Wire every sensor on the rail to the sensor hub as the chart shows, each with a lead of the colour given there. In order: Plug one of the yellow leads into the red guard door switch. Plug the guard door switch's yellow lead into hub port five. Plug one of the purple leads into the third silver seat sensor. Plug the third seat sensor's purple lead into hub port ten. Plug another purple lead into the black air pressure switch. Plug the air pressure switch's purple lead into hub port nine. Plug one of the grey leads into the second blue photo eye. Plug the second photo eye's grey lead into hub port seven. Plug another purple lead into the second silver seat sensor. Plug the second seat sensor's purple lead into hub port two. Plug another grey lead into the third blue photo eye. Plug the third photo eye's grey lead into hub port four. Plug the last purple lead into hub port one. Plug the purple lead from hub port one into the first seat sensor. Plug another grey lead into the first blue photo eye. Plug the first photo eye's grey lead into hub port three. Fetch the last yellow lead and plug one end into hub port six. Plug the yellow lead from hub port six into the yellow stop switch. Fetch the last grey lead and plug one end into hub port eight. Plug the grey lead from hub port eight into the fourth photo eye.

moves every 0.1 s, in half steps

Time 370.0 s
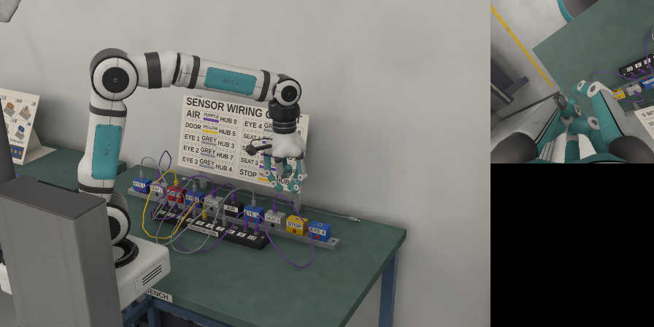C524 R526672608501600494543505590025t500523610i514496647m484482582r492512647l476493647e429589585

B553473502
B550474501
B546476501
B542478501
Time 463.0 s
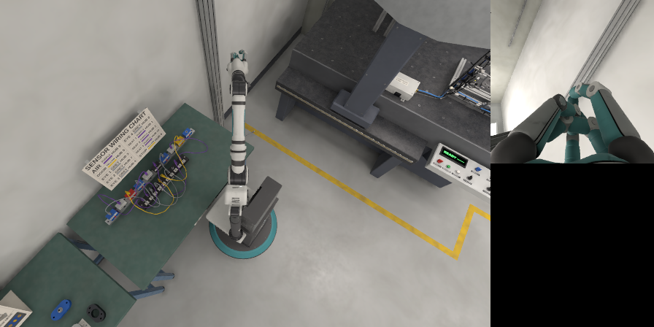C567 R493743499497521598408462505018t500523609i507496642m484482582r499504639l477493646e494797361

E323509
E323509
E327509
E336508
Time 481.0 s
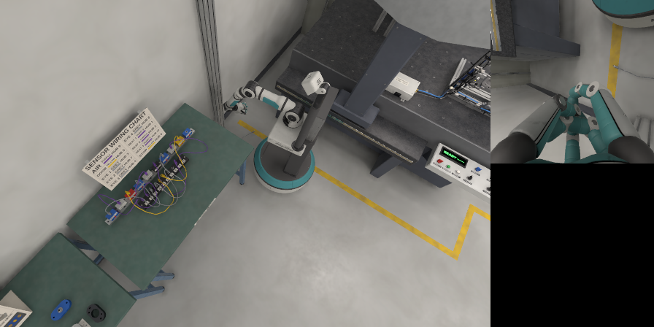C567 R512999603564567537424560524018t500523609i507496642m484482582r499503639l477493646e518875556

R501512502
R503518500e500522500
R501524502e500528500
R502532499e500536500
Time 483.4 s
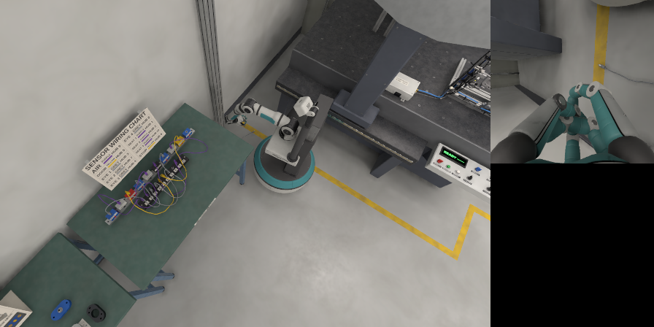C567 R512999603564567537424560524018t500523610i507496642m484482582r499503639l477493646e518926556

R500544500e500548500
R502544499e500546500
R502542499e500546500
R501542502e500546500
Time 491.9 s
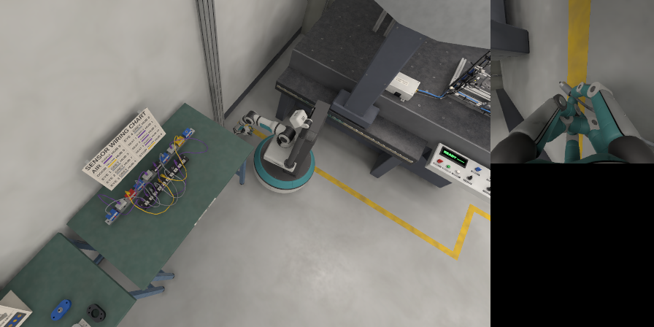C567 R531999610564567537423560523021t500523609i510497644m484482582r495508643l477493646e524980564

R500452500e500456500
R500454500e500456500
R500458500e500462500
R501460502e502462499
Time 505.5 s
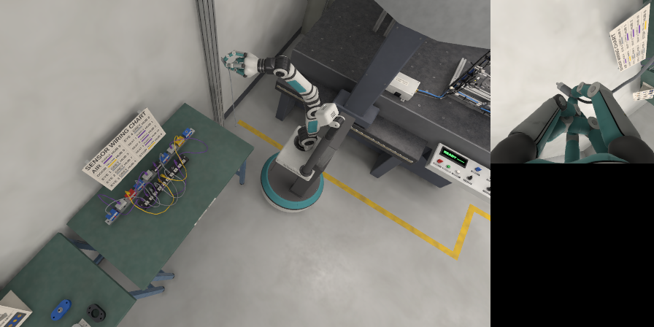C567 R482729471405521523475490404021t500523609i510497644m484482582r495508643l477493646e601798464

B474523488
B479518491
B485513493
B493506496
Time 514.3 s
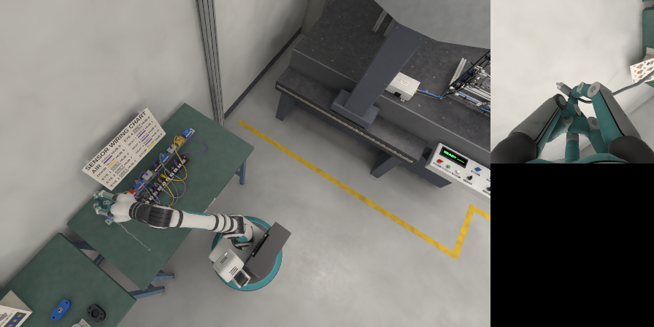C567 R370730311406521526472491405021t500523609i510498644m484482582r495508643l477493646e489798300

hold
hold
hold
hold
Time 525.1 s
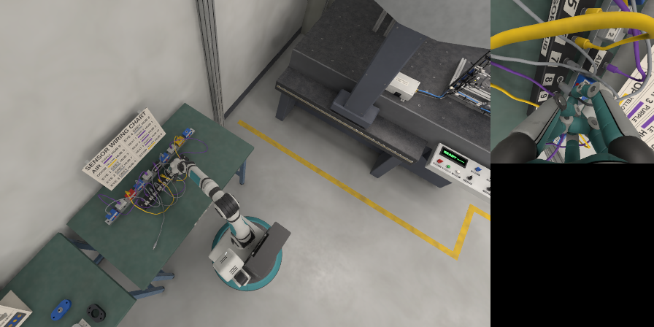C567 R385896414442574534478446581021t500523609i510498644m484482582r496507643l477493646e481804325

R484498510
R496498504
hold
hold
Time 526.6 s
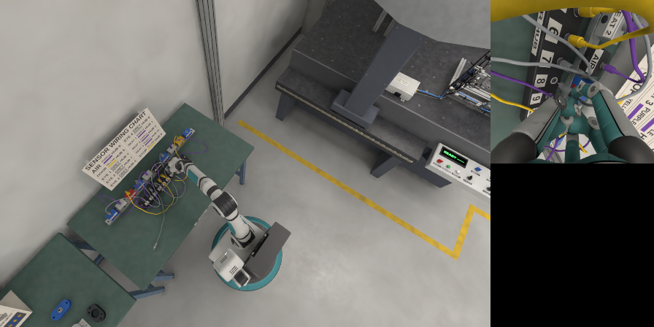C567 R382897416442574534478446581021t500523610i510498644m484482582r496507643l477493646e479805327

R506500497500500503500
R510502496499500507500
R513504496500500508500
R513504499500500508500
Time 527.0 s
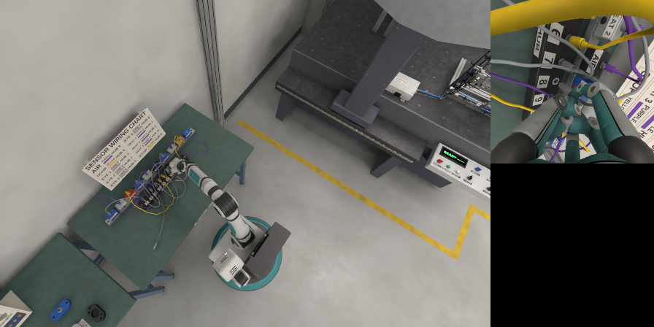C567 R383897415440572534480445581021t500523609i510498644m484482582r496508643l477493646e480804326

R507502499
R504502499
R503504500
R503506500
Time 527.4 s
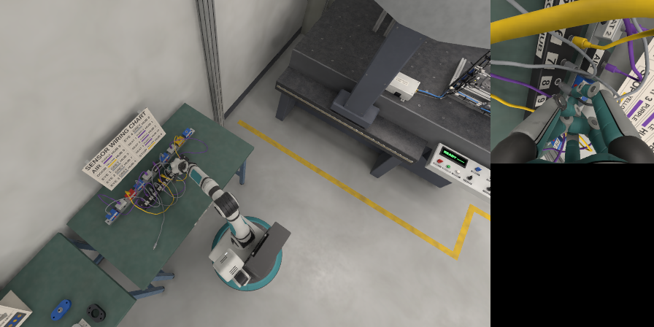C567 R384898415438571534482445581021t500523610i510498644m484482582r496508643l477493646e480804326

R503508500
R504508499
R506508497
R506510497
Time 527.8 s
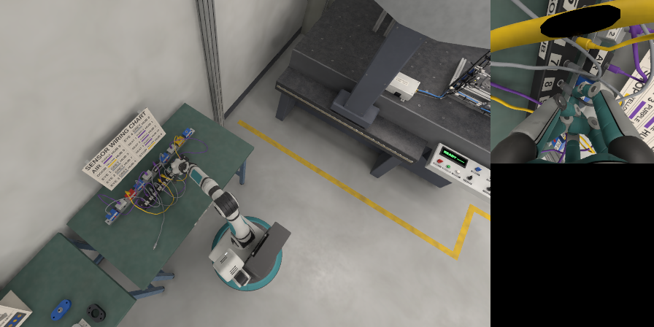C567 R384900415438570534482444581021t500523609i511499644m484482582r497509643l477493646e480804326

R504512499r504492495
R503514497i491503495
R504516496
R504518496
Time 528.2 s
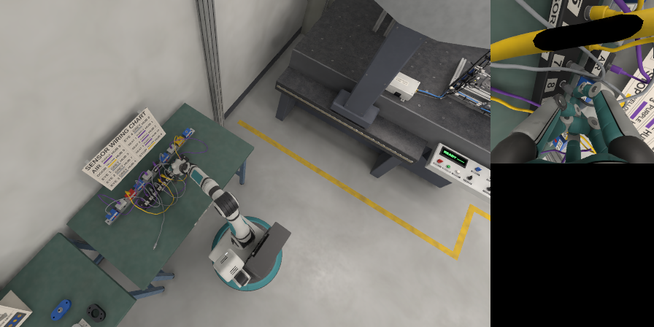C567 R385901415438570535482444581022t500523610i512500644m484482582r498510644l477493646e480804327

R503520497r503490494
R503520497
R503522497
R503522497
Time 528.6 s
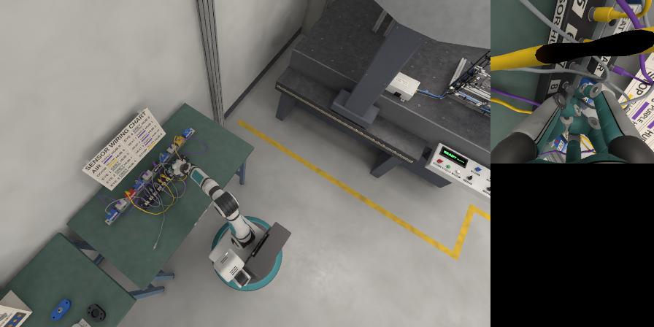C567 R386902414437570535482444581023t500523610i513502644m484482581r498512644l477493646e480804327

R503522497
R501518499
hold
R500510500
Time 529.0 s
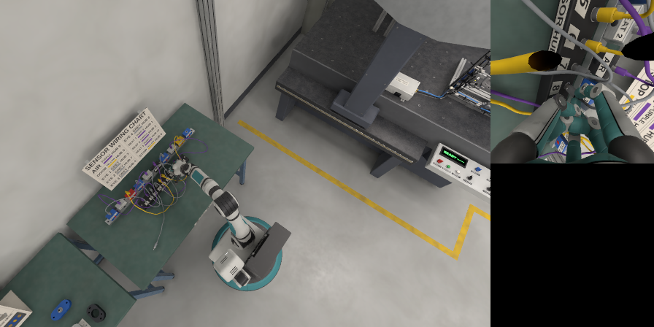C567 R386903414437570535482444581024t500523609i513502644m484482582r498512644l477493646e480804327

R494500503
R491492506
R493494504
Rr506492494
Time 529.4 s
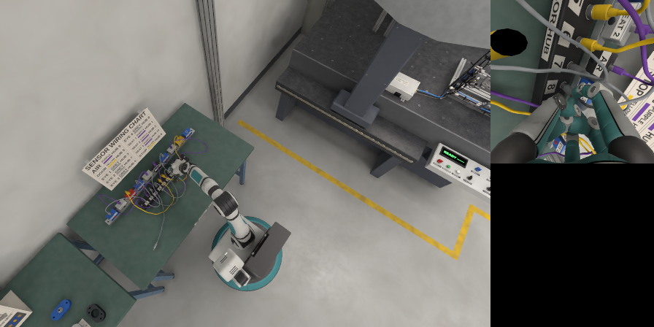C567 R384902415438570534482444581022t500523610i510498644m484482581r495508644l477493646e479805327

R501498499
hold
Ri499501498r502498497
Ri507498500r496506500
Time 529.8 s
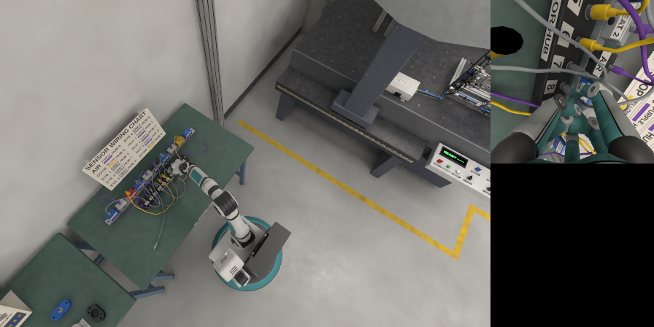C567 R384902415438571534482445581022t500523609i510498644m484482582r495508643l477493646e479805327

hold
Ri507498500r496506500
Ri503499501r497504502
Ri499500502r499500503
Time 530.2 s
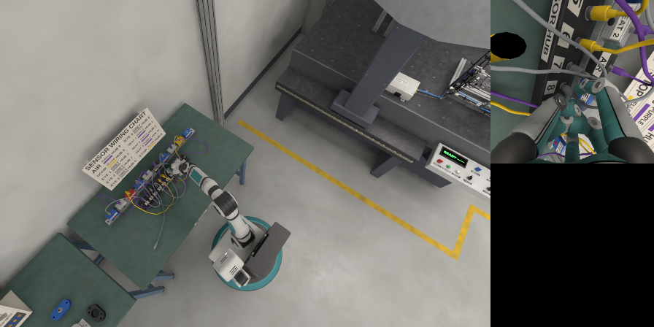C567 R384902415438571534482445581025t500523610i517496643m484482582r492513642l477493646e479805327

Ri495501500r501497501
Ri495500500r501497501
Ri498500501r500500502
hold
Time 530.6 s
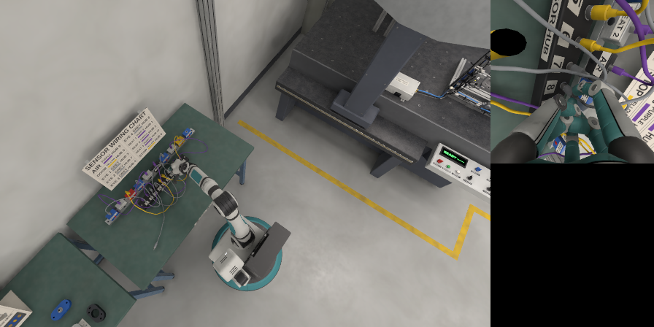C567 R384902415438571534482445581024t500523609i513496645m484482582r493511645l477493646e480805327

Ri501500502r499501502
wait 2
R523488486
R545474472499502501500
R563450452490510510500
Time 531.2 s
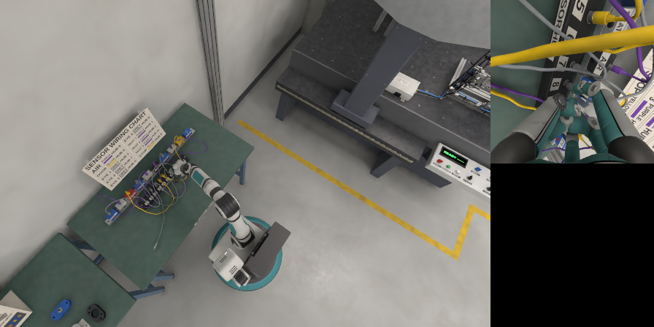C567 R387900413438571534482445581024t500523610i514496647m484482582r492511646l477493646e483802323

R564440434479516515500
R537452410466516517500
R505472391455516517500
R485486388446514514500
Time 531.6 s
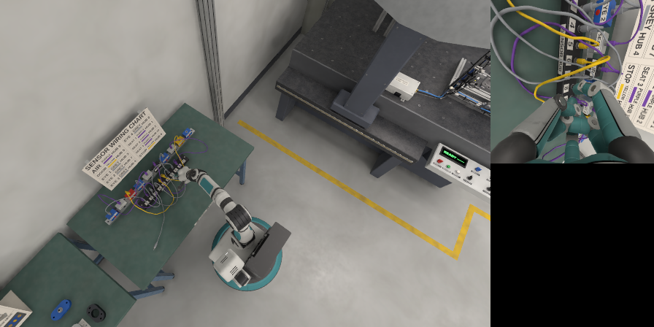C567 R397889393433569526499464593024t500523609i514496647m484482582r492511646l477493646e496798308

R477492394443512511500
R475496401443514508500
R475494406442514504500
R477494411441514500500
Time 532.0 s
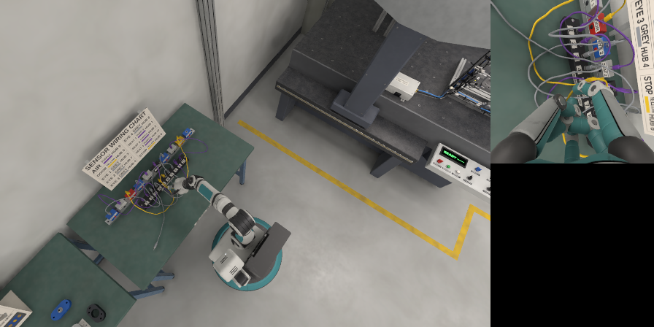C567 R392888373430571507510500600025t500523610i514496647m484482582r492511646l477493646e499798304

R477494414442514495500
R475494415442512493500
R477494416444512488500
R475496415445512484500
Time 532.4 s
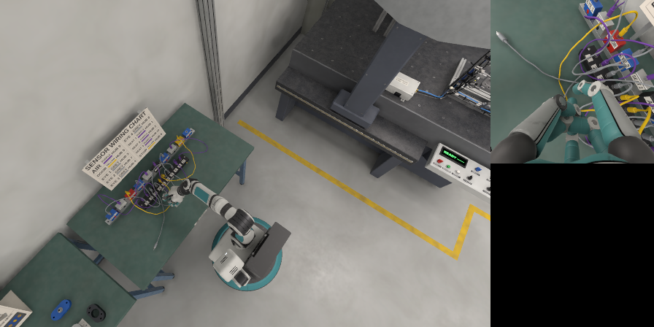C567 R387887353433572483521541589024t500523609i514496647m484482582r492511646l477493646e498798304

R475496412446512480500
R475496412448510476500
R474498411449508471500
R471508411452506469500
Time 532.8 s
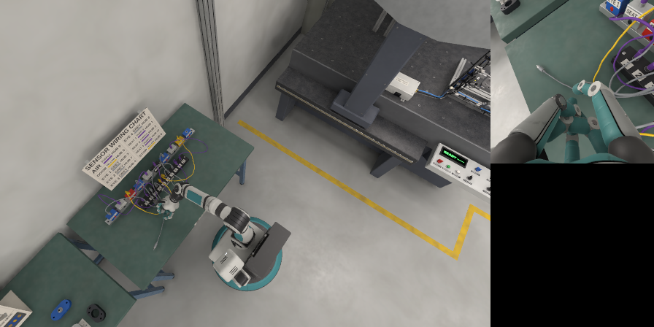C567 R380887331444571457540568561025t500523610i514496647m484482582r492511646l477493646e492798307

R472520409455504463500
R474538414459502459500
R474552419465500459500
R478558432472498463500
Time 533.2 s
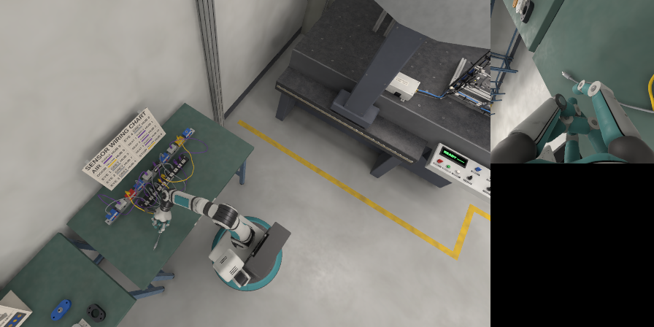C567 R375895311465569437563567539024t500523609i514496647m484482582r492511646l477493646e477802312

R485558448479498470500
R490546465487500482500
R494530477494500491500
R500514489
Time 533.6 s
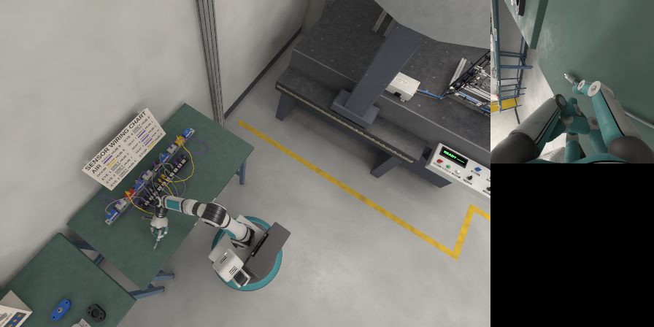C567 R372905302476567430573560533025t500523610i514496647m484482582r492511646l477493646e466806315

hold
R503498500
hold
hold
R497506486499498501500
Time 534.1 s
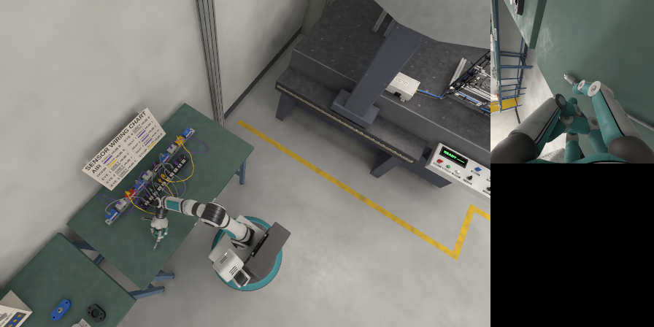C567 R372906301476567430573560533024t500523609i514496647m484482582r492511646l477493646e465807315

R493514470
R492526469
R496534476
R499532487
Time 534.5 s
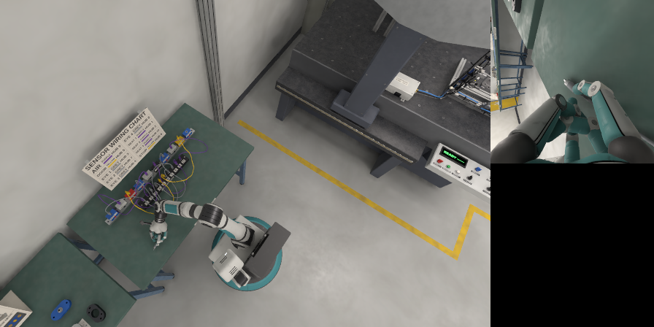C567 R370912295477567429572561533025t500523610i514496647m484482582r492511646l477493646e462808314

R501524496
R503512500500500500500
Rr500502501
Ri503503502r501505502
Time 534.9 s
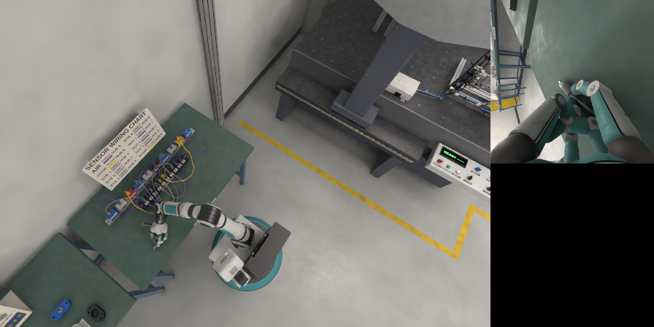C567 R370915295477566429572561533024t500523610i512494646m484482581r491509646l477493646e460809314

Ri505505502r502507502
Ri495507499r509495497
Ri488508491r511491491
Ri489507492r510492492
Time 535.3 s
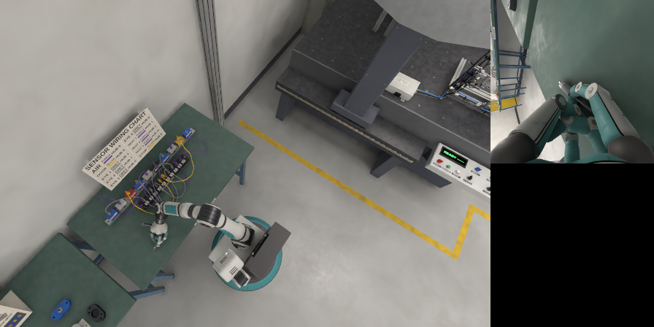C567 R370915295477567429572561533021t500523609i508496645m484482582r494507644l477493646e460809315

Ri493507494r507495494
Ri494507495
Ri495507496r507496496
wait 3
Ri495507496
hold
hold
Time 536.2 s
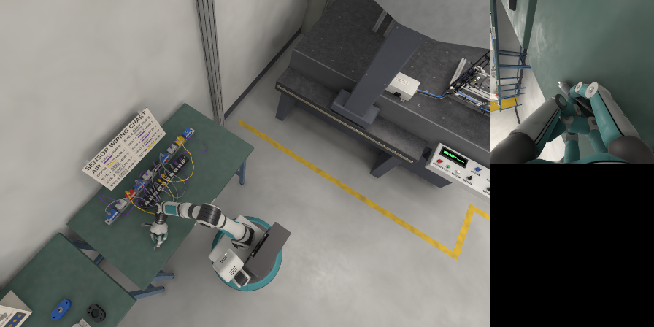C567 R370915295477567429572561533021t500523609i508496644m484482582r494507644l477493646e460809314

R504470507503500503500
R508440517506500509500
R517412537511502520500
R525402557517504526500
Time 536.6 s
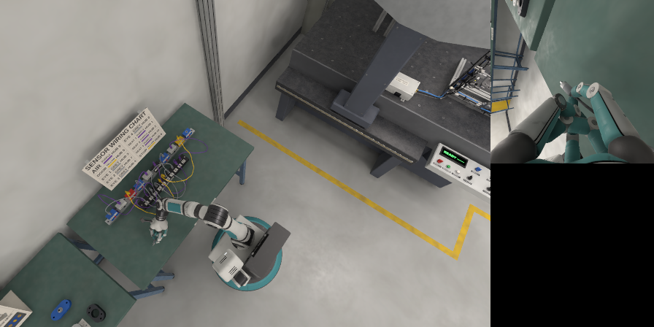C567 R372901301469568434566565536022t500523610i510497645m484482581r495508644l477493646e469805313

R538412578521506524500
R545432594524508521500
R549450606525510520500
R552460612528510517500
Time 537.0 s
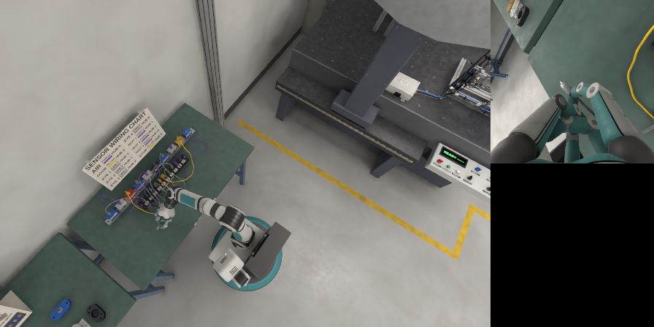C567 R381887322453572449558568544022t500523609i510497645m484482582r495508644l477493646e488799308

R553466613531510514500
R553468614535508513500
R553468614537506512500
R553468614538506510500
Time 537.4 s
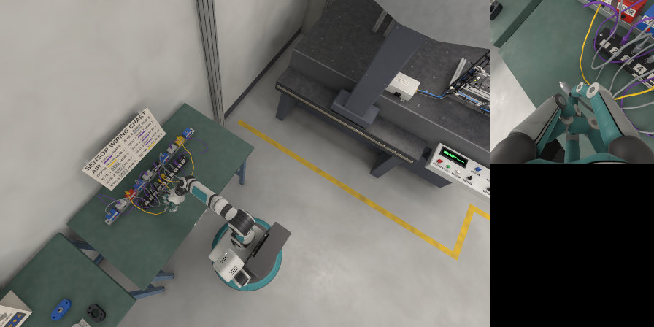C567 R392880348443577472554561558022t500523610i510497645m484482582r495508644l477493646e499798303

R553468614540504506500
R552468615542502503500
R550468613542500500500
R550470613542500497500
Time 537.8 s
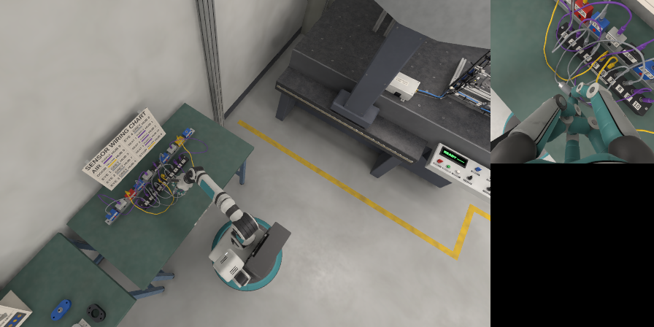C567 R403874373441581496553542573022t500523609i510498645m484482582r495508644l477493646e503797300

R550470616542498495500
R550468616541498493500
R547470616541496490500
R543472618538494488500
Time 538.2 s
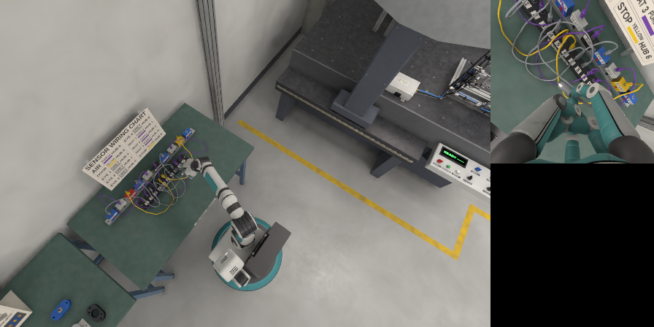C567 R414867399445581519552515584022t500523610i510498645m484482582r495508644l477493646e502797301

R530476622537494486500
R518480626535492485500
R501486629534488483500
R486492629534486483500
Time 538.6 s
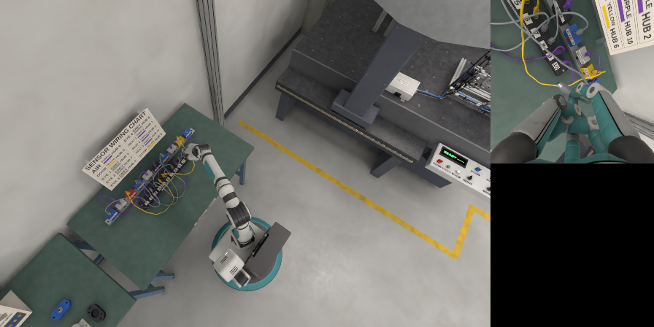C567 R416863427452580536545488588022t500523609i510497645m484482582r495508644l477493646e495799313

R472496629533484485500
R464498626530484485500
R461500623530486485500
R461502623531486486500
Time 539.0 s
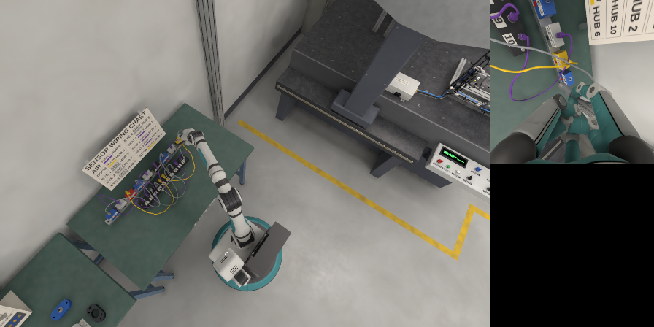C567 R409862454457577548532464588022t500523610i510498645m484482582r495508644l477493646e485805332

R461510623528488489500
R462522619526488489500
R467552600520490489500
R474580576513492487500
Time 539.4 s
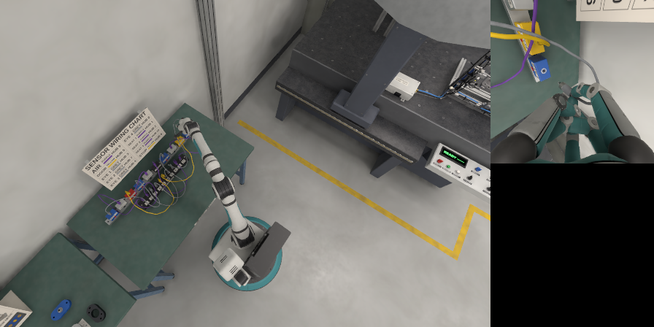C567 R402870478460573556520448583022t500523609i510498645m484482582r495508644l477493646e476818351

R483590545506492489500
R491586517500494492500
R497564503500498494500
R499542499
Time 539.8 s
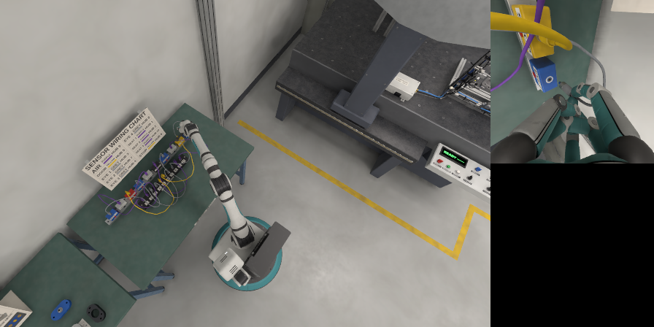C567 R400885483462575555514447583022t500523609i510498645m484482582r495508644l477493646e472826359

R499520499
R500508497
hold
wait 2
R501498499
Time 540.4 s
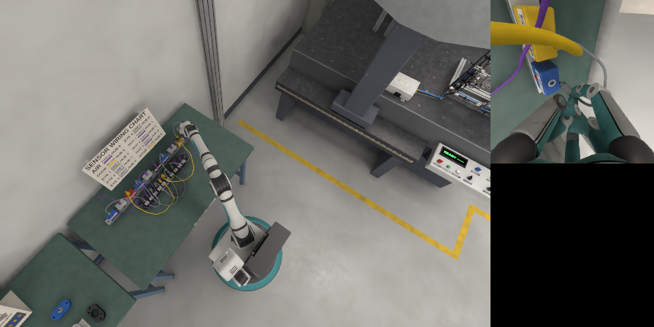C567 R400888483462575555514446583022t500523609i510498645m484482582r495508644l477493646e471827359

hold
R507500493503500503500
R513502490503500506500
R516500487503500506500
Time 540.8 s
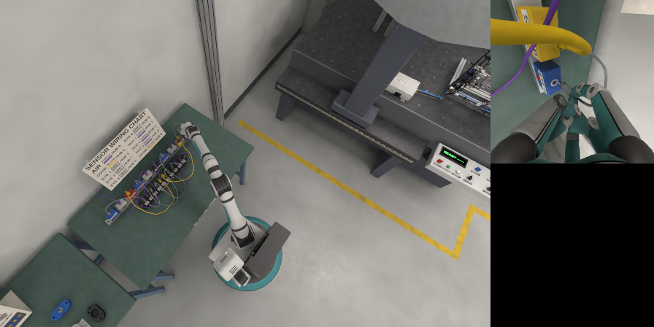C567 R402889481460573556516445582022t500523610i510498645m484482582r495508644l477493646e473825358

R516502487504500504500
R510500493
R506500497
R501502499
